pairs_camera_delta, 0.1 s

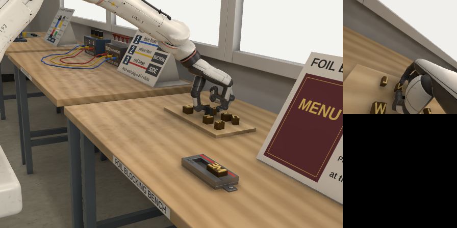R 137 -2 1306, 1 95 30, 99 -6 16, 9, tips 24 44 154, 25 86 157, 9 63 90, -14 59 80, -31 58 73. Camera 393, 3 -96 -29

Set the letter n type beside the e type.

position x=+1 y=-21 z=-7 grip=-9 thumb thumb_x=+1 thumb_y=+7 thumb_z=-2 index index_x=+1 index_y=-7 index_z=-3 middle middle_x=+0 middle_y=+1 middle_z=-1 ring ring_x=-1 ring_y=+2 ring_z=-1 little little_x=+1 little_y=+0 little_z=+0
